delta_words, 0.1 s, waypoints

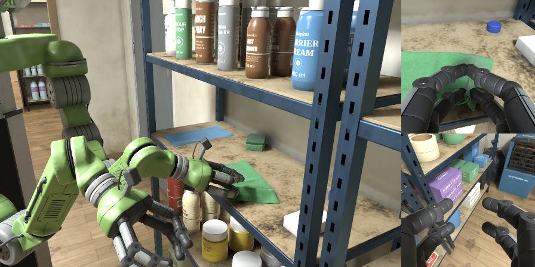R -48 366 424, 74 47 -47, -54 0 -84, 36, tips 18 -26 146, 18 26 147, -18 26 147, -18 -27 147. L 90 409 745, 88 41 25, 27 0 -96, 0, tips 18 3 147, 18 -6 148, -18 -8 148, -18 9 148. Camera 452, 0 34 94, 100 0 0

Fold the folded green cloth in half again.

R left 1 tipaway 0 close 1t500500500i500500500m500500500r500499500 L up 10 away 10 tipnear 11 ccw 5 tipright 2t500471481i500542469m500543469r500457469
